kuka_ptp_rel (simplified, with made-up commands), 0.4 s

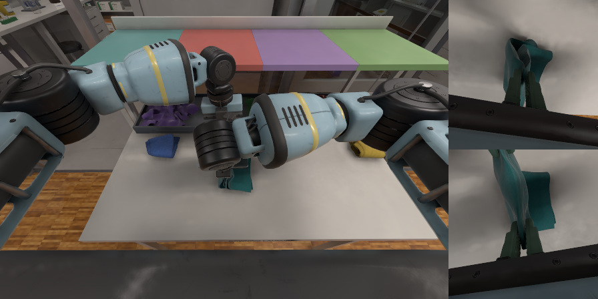R joints 113 12 -96 115 64 -96 103, 436 -9 939, 42 -10 -90, -2 -99 10, 10. L joints 116 9 -94 71 99 -83 60, 549 -6 957, -5 -11 -99, -3 -99 11, 9. Torso joints 430. Base. Head 0 52. Camera 177 0 1333, 62 0 -78, 0 -100 0

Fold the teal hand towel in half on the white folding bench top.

R: PTP_REL {A1 -2.55, A2 -6.57, A3 -2.01, A4 -6.64, A5 -1.84, A6 -0.18, A7 0.21}
R: GRIP(5.1)
L: PTP_REL {A1 -2.92, A2 6.02, A3 -0.12, A4 4.89, A5 -1.83, A6 3.14, A7 -1.31}
L: GRIP(4.5)
